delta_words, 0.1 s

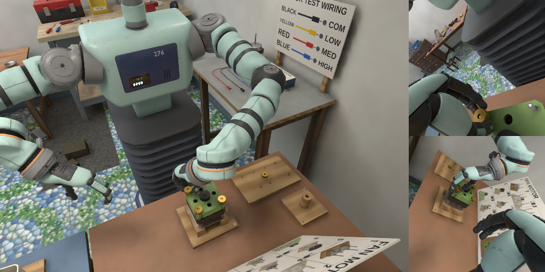R -274 452 324, 0 100 0, 100 0 -8, 65, tips 12 1 104, 20 78 105, 5 79 105. L -68 540 403, -1 100 0, 82 0 -57, 17, tips 13 -24 104, 20 -52 105, 5 -54 105. Base. Camera 664, -3 66 75, 100 5 0

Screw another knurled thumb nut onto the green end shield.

R right 0 open 1t500500500i500501500m500500500 L right 1 down 1 ccw 19 tipright 1 open 5t500503501i500496500m500497500 B500500500
